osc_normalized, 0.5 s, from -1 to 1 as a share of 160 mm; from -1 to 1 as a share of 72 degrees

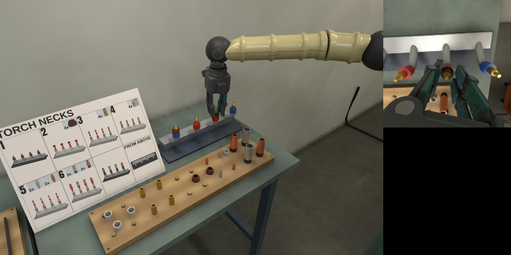R 829 56 107, 0 0 -100, -11 -99 0, 27. Camera 55 452 643, 76 -29 -58, -37 -93 -2

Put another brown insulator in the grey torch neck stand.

[0.006, 0.040, 0.011, 0.000, 0.000, 0.000, 0.56]
